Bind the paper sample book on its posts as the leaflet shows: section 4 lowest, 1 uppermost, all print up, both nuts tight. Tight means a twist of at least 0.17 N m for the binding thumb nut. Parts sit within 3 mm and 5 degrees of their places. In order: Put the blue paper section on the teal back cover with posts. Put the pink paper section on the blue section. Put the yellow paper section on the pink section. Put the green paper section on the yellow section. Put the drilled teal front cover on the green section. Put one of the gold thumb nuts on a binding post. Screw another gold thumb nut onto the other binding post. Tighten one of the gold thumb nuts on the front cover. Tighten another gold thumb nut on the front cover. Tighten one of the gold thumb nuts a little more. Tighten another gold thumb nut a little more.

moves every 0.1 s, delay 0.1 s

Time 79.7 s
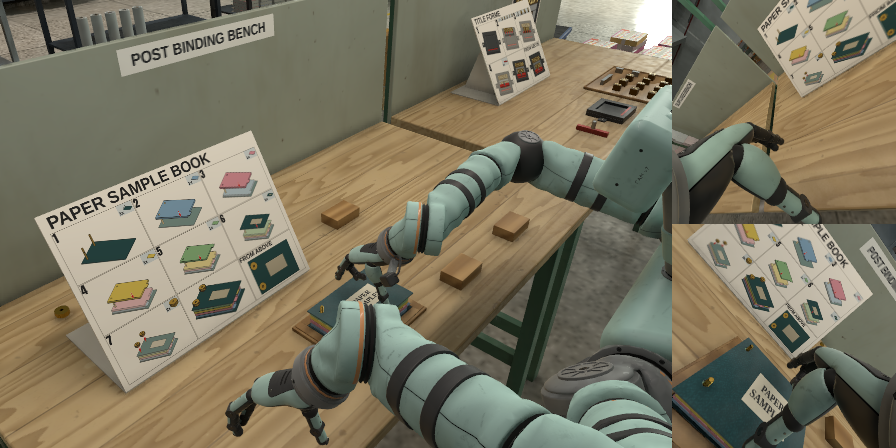C533 R512659441499600505425496566067t515486602i514591603m505541572e584611476 L484642356500600500598500480080t513510603i518411604m503410605e552583293

hold
hold
hold
R502498501
R503496508501500500500
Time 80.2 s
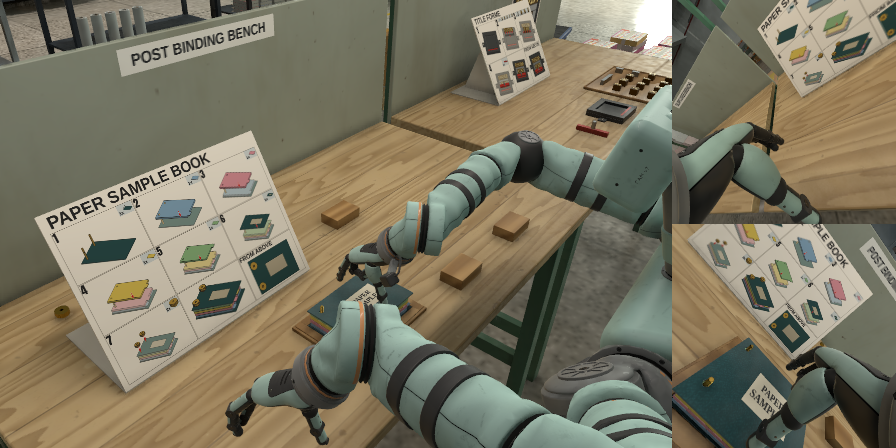C533 R512659441499600505425496566061t513489603i513589604m505537563e584611477 L484642356500600500598500480080t513510603i518411604m503410605e552583293

R505492519
R508488532502500499500e513491519
R513484544503500499500e520483524
R518479554504501499500e528480529
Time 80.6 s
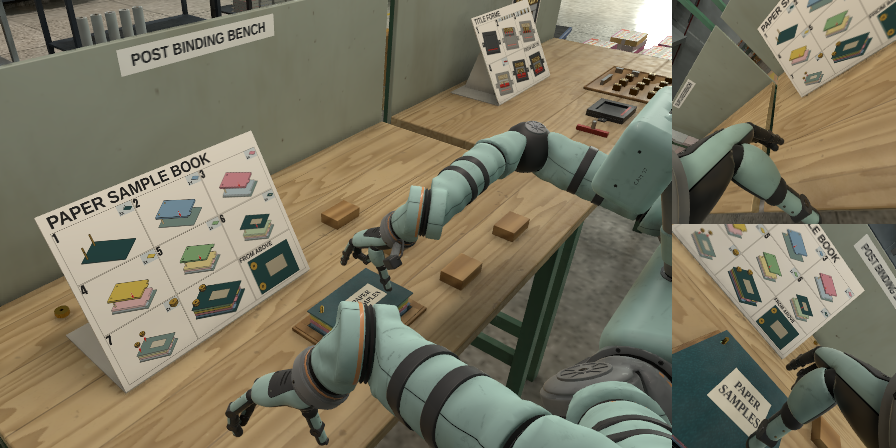C533 R514656452500600508425495566061t513489603i513589604m505537563e587608482 L484642356500600500598500480080t513510603i518411604m503410605e552583293

R525475561504501498500e536480532
R534475565503501497500e545480534
R543474568503501497500e553477532
R551476567502501496500e562480529
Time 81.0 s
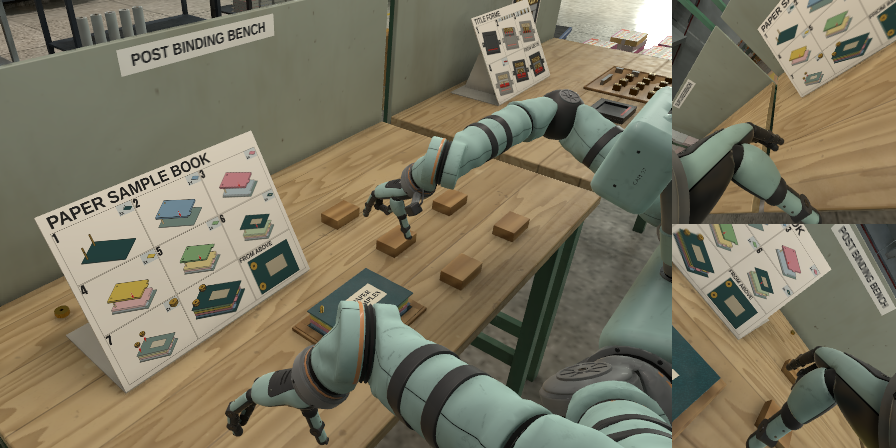C533 R527646480502599513425493566061t513489603i513589604m505537563e605599496 L484642356500600500598500480080t513510603i518411604m503410605e552583293

R558478563500501496500e566485524
R563481556499502497500e572488518
R566486547498501498500e573493511
R566491537496501499500e572500505
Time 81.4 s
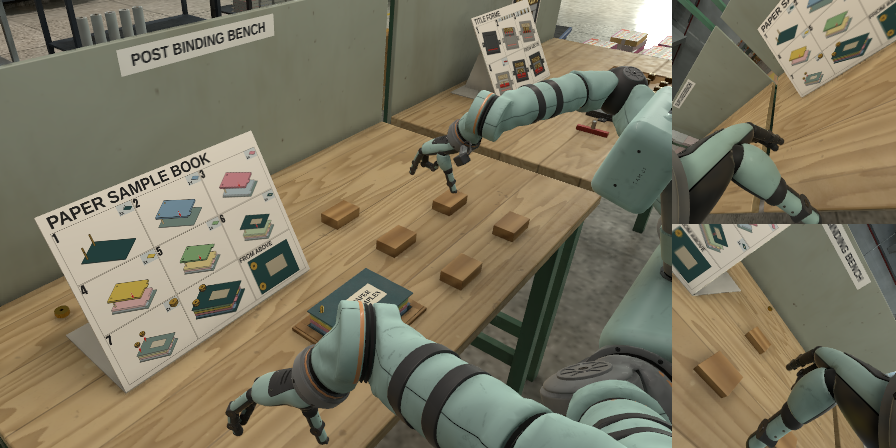C533 R553637506506599513426496567061t513489603i513589604m505537563e636591507 L484642356500600500598500480080t513510603i518411604m503410605e552583293

R563495528495501500500e568505499
R557499519495500501500e561511495
R550501511495499501500e553513492
R541502505495499502500e543513490
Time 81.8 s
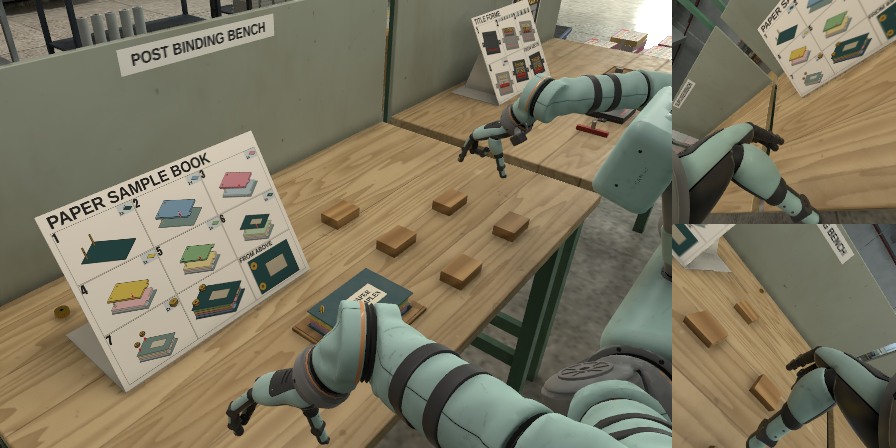C533 R577636516504600507426498567061t513489603i513589604m505537563e667594507 L484642356500600500598500480080t513510603i518411604m503410605e552583293

R532502502496499502500
R524502500497500501500
R515501499498500501500
R507500499
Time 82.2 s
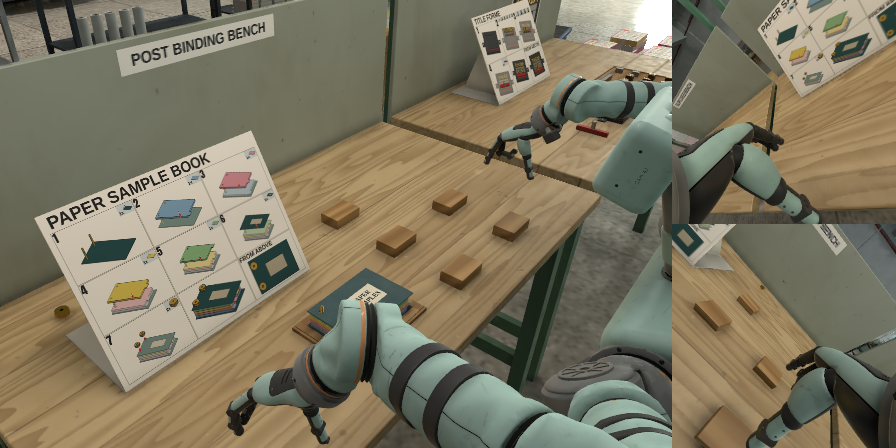C533 R592638517500600501425500566061t513489603i513589604m505537563e684599502 L484641356500600500598500480080t513510603i518411604m503410605e552583293

hold
hold
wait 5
Lm500501500
Li499500500m500513500
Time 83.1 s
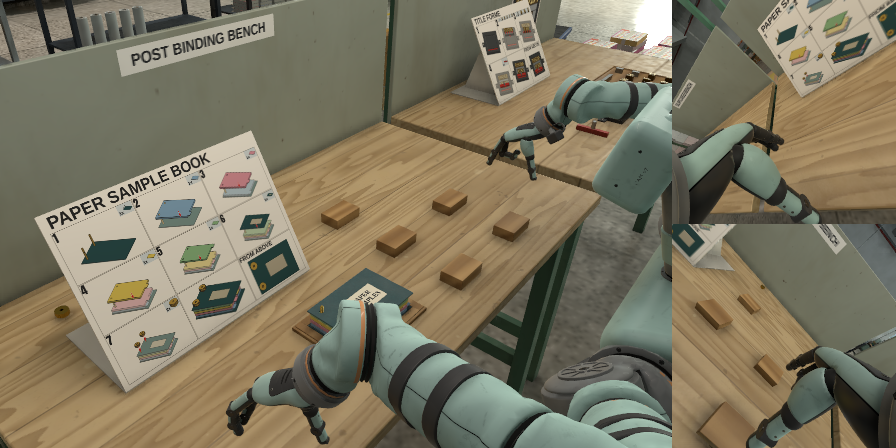C533 R593638517500600500425500566061t513489603i513589604m505537563e686600501 L484642356500600500598500480080t513510603i518411604m503410605e552583293

Li497500500m500540488
Li496500500m501546471
Li496500500m502535461
Lm502515469
